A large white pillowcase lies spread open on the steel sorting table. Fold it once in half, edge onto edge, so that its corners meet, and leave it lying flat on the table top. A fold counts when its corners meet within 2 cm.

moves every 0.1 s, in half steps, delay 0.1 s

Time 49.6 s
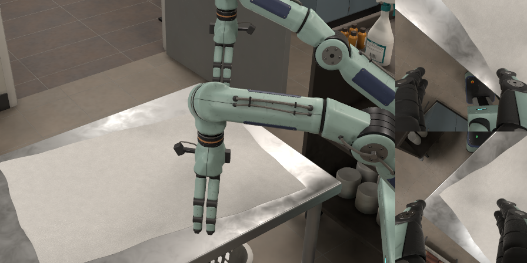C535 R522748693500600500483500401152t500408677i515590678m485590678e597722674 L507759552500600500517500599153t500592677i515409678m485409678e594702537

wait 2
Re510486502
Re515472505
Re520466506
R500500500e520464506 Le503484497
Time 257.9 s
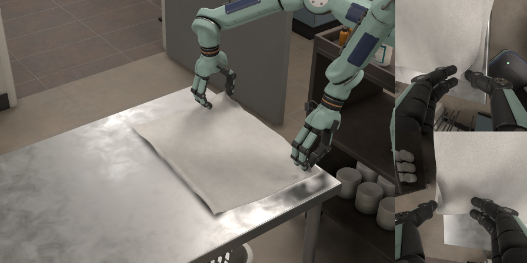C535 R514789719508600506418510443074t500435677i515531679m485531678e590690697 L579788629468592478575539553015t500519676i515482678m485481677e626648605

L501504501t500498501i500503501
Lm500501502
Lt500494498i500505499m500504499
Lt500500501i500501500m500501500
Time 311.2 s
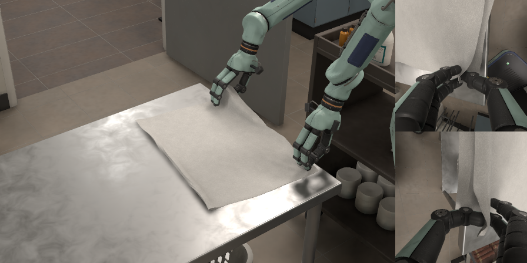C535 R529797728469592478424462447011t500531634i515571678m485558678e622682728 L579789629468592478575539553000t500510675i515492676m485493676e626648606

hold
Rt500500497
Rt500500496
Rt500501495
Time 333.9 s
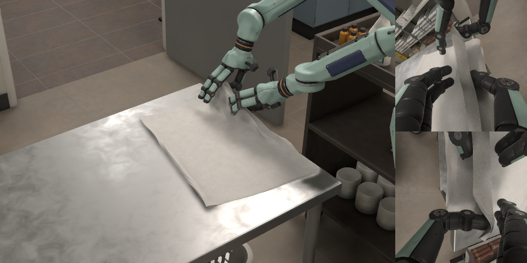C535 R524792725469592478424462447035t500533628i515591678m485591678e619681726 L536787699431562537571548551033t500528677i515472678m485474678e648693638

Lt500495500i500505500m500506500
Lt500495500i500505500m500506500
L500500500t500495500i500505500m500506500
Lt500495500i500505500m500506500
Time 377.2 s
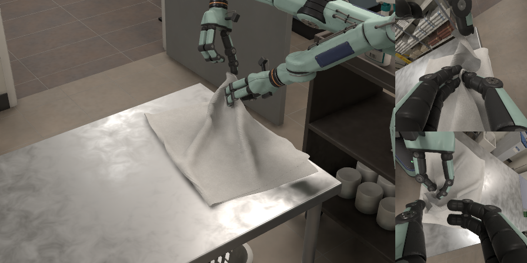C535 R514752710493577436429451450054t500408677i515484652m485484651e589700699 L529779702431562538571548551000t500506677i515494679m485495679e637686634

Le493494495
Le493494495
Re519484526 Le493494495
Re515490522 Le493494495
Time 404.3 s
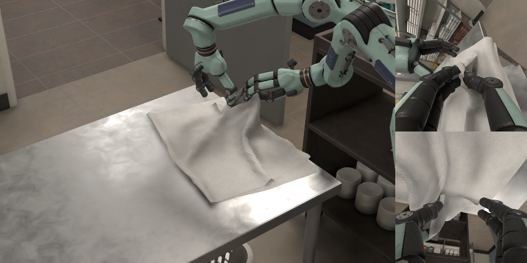C535 R517774700520597515432503573080t500448677i515550678m485550678e584679666 L542769693414545526551578535000t500506677i515494679m485495679e602675613

R492472494
R490472493499496501500
R492474491499492501500
R495476488497486503500
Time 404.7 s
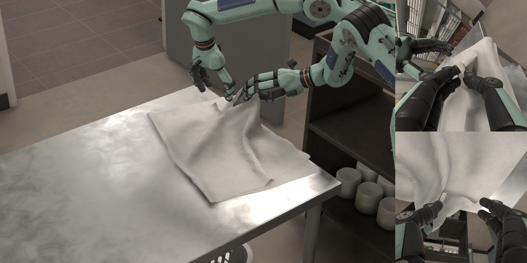C535 R515768698519597514430503571080t500448677i515550678m485550678e585678665 L542769693414544526551578535000t500506677i515494679m485495679e602675613

R498480486495480507500
R499486484495474510500
R501490480495470510500
R498494477495468510500
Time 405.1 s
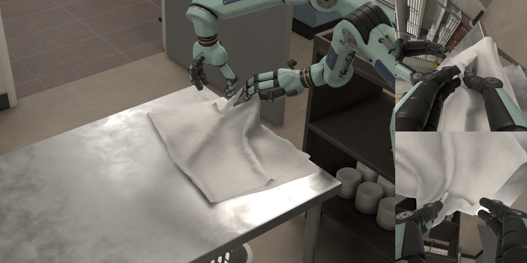C535 R514765695512598514420501559080t500448677i515550678m485550678e588672665 L542769693414544526551578535000t500506677i515494679m485495679e602675613

R498496480494468511500
R498498480494468511500
R498498480494468511500
R498504477494466511500
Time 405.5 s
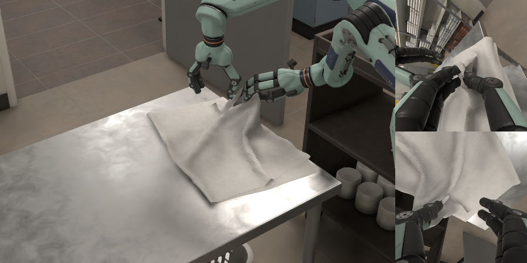C535 R513764690500599511407496536080t500448677i515550678m485550678e594662667 L542769693414544526551578535000t500506677i515494679m485495679e602675613

R498512477493466510500
R499518479494468508500
R499522479495468510500
R498522474494468511500
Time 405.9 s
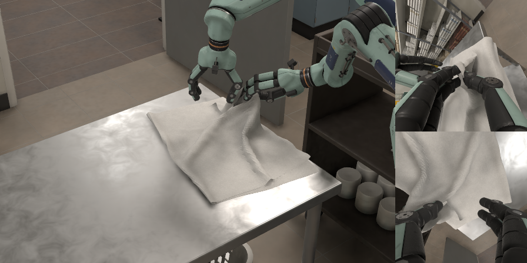C535 R513768686491599506401490512080t500448677i515550678m485550678e598658670 L542770693414545526551578535000t500506677i515494679m485495679e602675613

R498522474494468511500
R498522477494470511500
R498522480494472508500
R498518486495476507500
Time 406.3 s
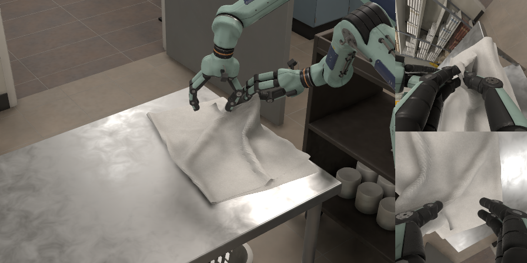C535 R512773680483599499402483490080t500448677i515550678m485550678e599658675 L542769693414545526551578535000t500506677i515494679m485495679e602675613

R498512489495482507500
R499506493
R500502497499498501500
hold
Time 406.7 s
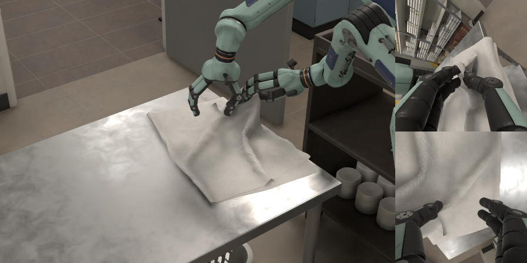C535 R512775679480598496404480483080t500448677i515550678m485550678e600658678 L542769693414545526551578535000t500506677i515494679m485495679e602675613

hold
Rt500512500i500512500m500512500
Rt500515502i500516499m500517499
R500498500t500523497i500515499m500516499
Rt500527492i500511499m500512499
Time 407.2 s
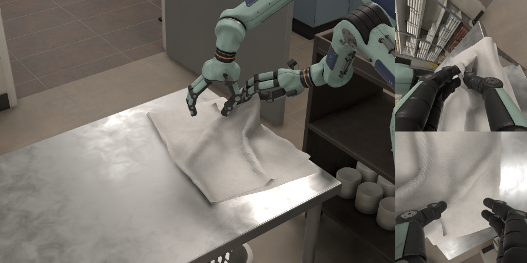C535 R511775679480598496404480483079t500462677i515564677m485565678e600658678 L542769693414544526551578535000t500506677i515494679m485495679e602675613

Rt500526491i500507500m500508500
Rt500525489i500506501m500506501
Rt500522488i500505501m500506501
Rt500520488i500505500m500506500
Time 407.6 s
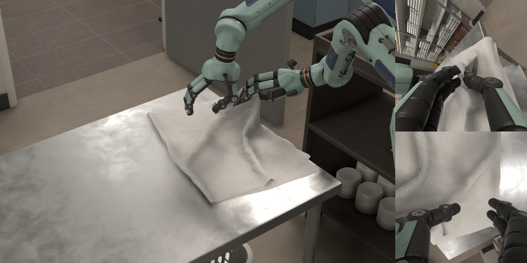C535 R511774679480598496404480483056t500494665i515572678m485574678e600658678 L542769693414544526551578535000t500506677i515494679m485495679e602675613

Rt500517490i500506500
Rt500514492
Rt500513493
Rt500513492m500501500
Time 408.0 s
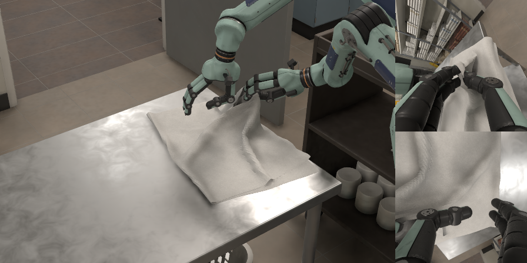C535 R511774679480598496404480483042t500514653i515578678m485578678e600658678 L542769693414544526551578535000t500506677i515494679m485495679e602675613

Rt500512492
Rt500510493
Rt500507495
Rt500504496
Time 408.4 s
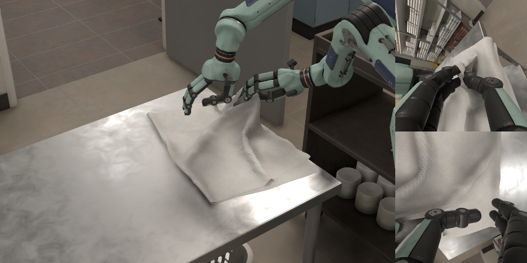C535 R511774679480598496404480483029t500527644i515578678m485579678e600658678 L542769693414544526551578535000t500506677i515494679m485495679e602675613

Rt500502496
R500502500t500501496
R499510499t500500496
R497520497t500498498
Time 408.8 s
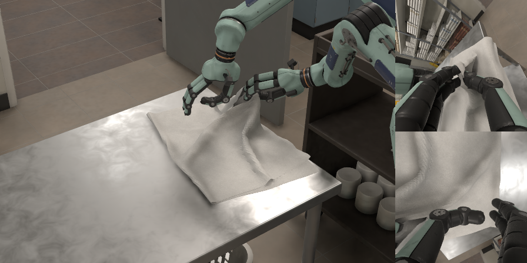C535 R511775679480598496404480483027t500529639i515578678m485579678e600659678 L542769693414544526551578535000t500506677i515494679m485495679e602675613

R492528497
R486534497t500498499
R485538495t500499497
R483538494500498500500t500500497
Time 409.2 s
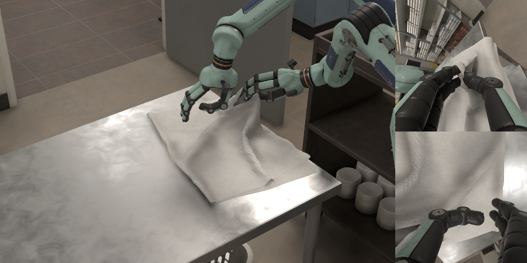C535 R509782678480598496404480483029t500527637i515578678m485579678e596664677 L542769693414545526551578535000t500506677i515494679m485495679e602675613

R483538494t500500496
R485538495t500501495
R489536497
R489528497501500501500t500501498
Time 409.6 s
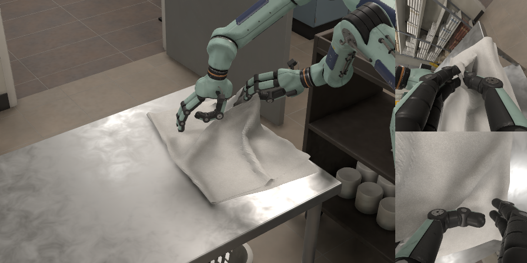C535 R506790677481598496404480482028t500528632i515578678m485579678e591670677 L542770693414545526551578535000t500506677i515494679m485495679e602675613

R493524495
R496520498
R497516500t500499497
R499514499500500500500
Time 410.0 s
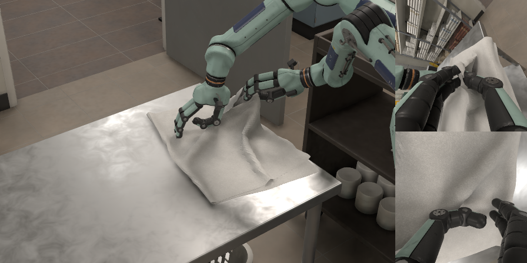C535 R505795677481598496404480482028t500528631i515578678m485579678e589674676 L542769693414545526551578535000t500506677i515494679m485495679e602675613

R497512497
R497510497
hold
hold
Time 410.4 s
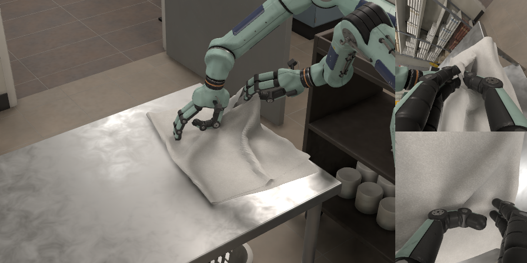C535 R504796676480598496404479482030t500527628i515579678m485579678e589674676 L543769693414544526551578535000t500506677i515494679m485495679e602675613

Rt500500501 L500500500
Rt500500502
Rt500501503
Rt500501504
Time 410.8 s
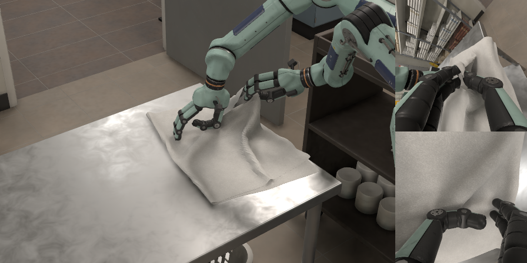C535 R504796676479598496404479482029t500528630i515579678m485579678e589674676 L543769693414544526551578535000t500506677i515494679m485495679e602675613

Rt500501504
R496506496t500501505 L496504498501500499500
R490506493 L493508498503500497500
R485506487t500500498 L490512498506502495500
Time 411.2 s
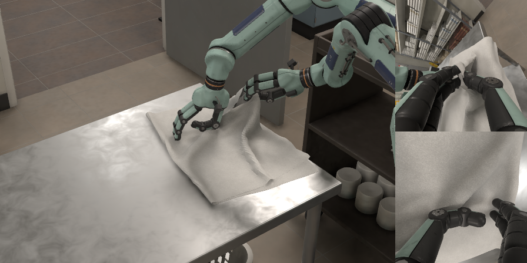C535 R503796676479598496404479482028t500529636i515579678m485579678e588675676 L542770693415545526552577536000t500506677i515494679m485495679e602675613

R482506484t500499497 L489512500509502495500
R481506482 L486514499509502495500
R478506482t500499498 L486516499509504492500
R480506481t500500499 L482516498509504492500
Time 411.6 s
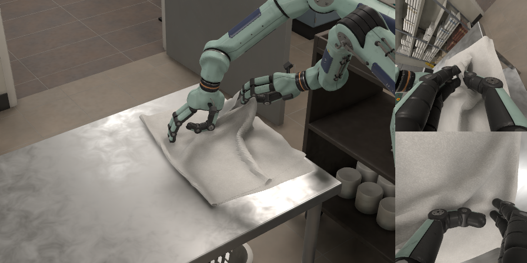C535 R498796672479598496404479482029t500528632i515579678m485579678e586678673 L539773693417547530556573540000t500505677i515494679m485495679e598676610

R480506478 L480514496509502492500
R478506477 L476514498509502492500
R475506476t500499497 L475514499509504492500
R475504476 L472514496509504492500
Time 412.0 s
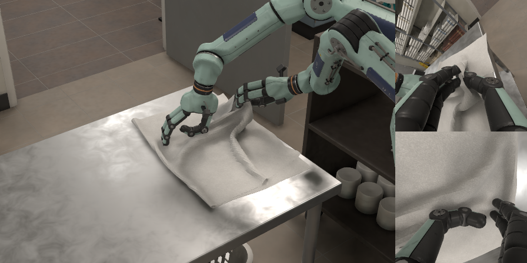C535 R493796668479598496404479482029t500528631i515579678m485580678e584682670 L535776692421550535561567543000t500505677i515494679m485495679e593678607

R477504478 L473512495509502492500
R478504477t500500498 L472512496509502492500
R478506477t500500499 L472512496509502492500
R503500503500500500500t500500501 L503498500499500501500
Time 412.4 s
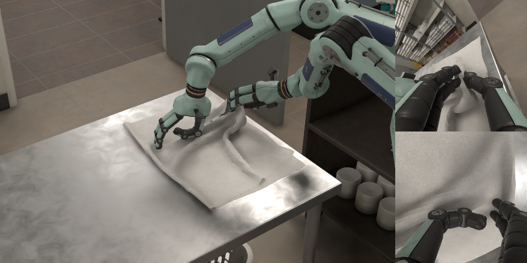C535 R489796664480598496404479482030t500527628i515579678m485580678e582686667 L530779692424552538564561546000t500505677i515494679m485495679e589679603

Rt500500502
Rt500501504
Rt500501504
R497502497t500501505
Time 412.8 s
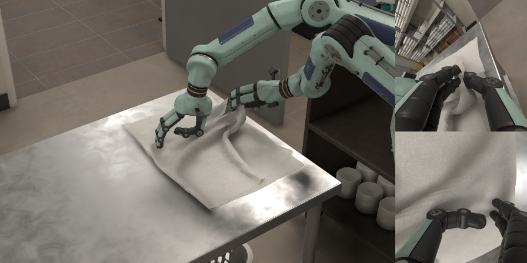C535 R490796665479598496404479482029t500528631i515579678m485579678e582685667 L531778692423551537564562545000t500505677i515494679m485495679e589679604

hold
Rt500500499
hold
hold
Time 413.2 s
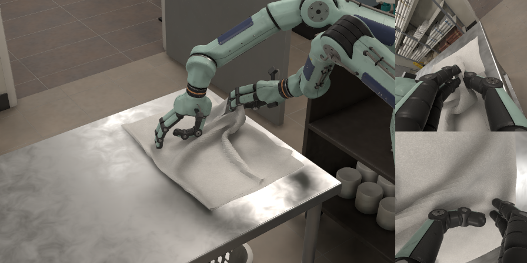C535 R490796665479598496404479482028t500528633i515579678m485579678e582685667 L531778692423552537564562545000t500505677i515494679m485495679e589679604

hold
hold
Rt500499497
hold
hold
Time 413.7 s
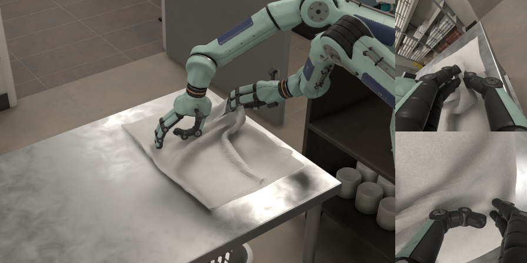C535 R490796665479598496404479482029t500528630i515579678m485579678e582685667 L531778692423551537564562545000t500505677i515494679m485495679e589679604

Rt500499498
Rt500500499
hold
Rt500500501
Rt500500502
Rt500501502
Rt500501503
Rt500501504
Rt500501504
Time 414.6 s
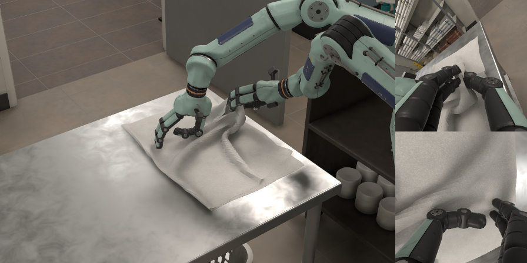C535 R490796665479598496404479482028t500528632i515579678m485579678e582685667 L531778692423551537564562545000t500505677i515494679m485495679e589679604

Rt500500502
Rt500499497
Rt500499497
Rt500499497
Rt500500498
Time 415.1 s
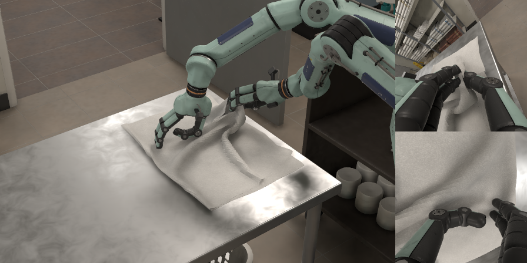C535 R490796665479598496404479482029t500528631i515579678m485579678e582685667 L531778692423551537564562545000t500505677i515494679m485495679e589679604

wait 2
Rt500500501
Rt500500502
Rt500500501
Rt500499498
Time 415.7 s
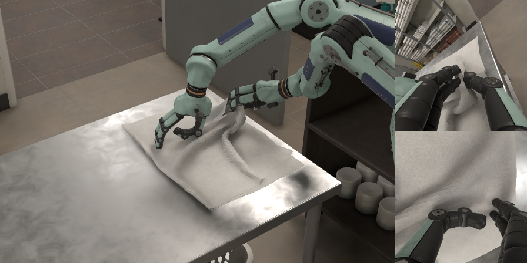C535 R490796665479598496404479482029t500528631i515579678m485579678e582685667 L531778692423551537564562545000t500505677i515494679m485495679e589679604

Rt500499497
hold
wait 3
Rt500501501
Rt500501503
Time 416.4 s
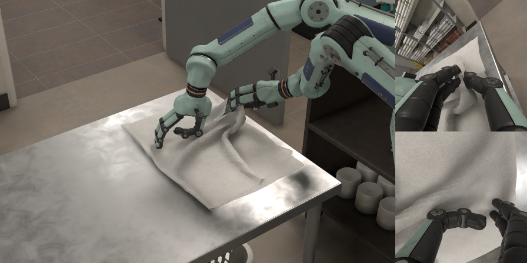C535 R490796665479598496404479482029t500528629i515579678m485579678e582685667 L531778692423551537564562545000t500505677i515494679m485495679e589679604

Rt500501504
Rt500501505
Rt500501504
Rt500500501
Rt500500498
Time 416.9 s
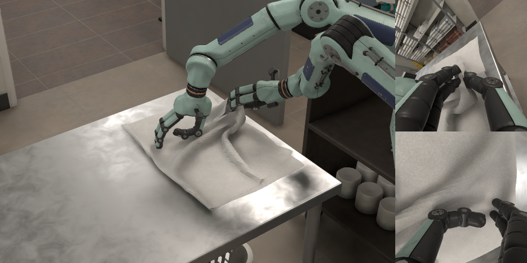C535 R490796665479598496404479482028t500529634i515579678m485579678e582685667 L531778692423551537564562545000t500505677i515494679m485495679e589679604

Rt500500498
Rt500500499
Rt500499497
Rt500498498
Rt500499497 L501502501501500499500
R500502500t500499498 L503504509503500497500
R500504500 L502506514504500496500
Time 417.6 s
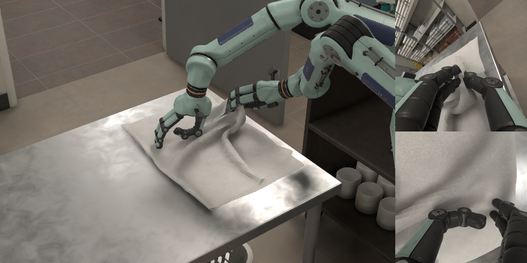C535 R490796665479598496404479482029t500527629i515579678m485579678e582685667 L531779692423552538564562546000t500505677i515494679m485495679e589679604

L504510519506502495500
R500504500t500500501 L502512520507502493500
R500506500t500501501 L501512521509502495500
Rt500501502 L505512520509502495500
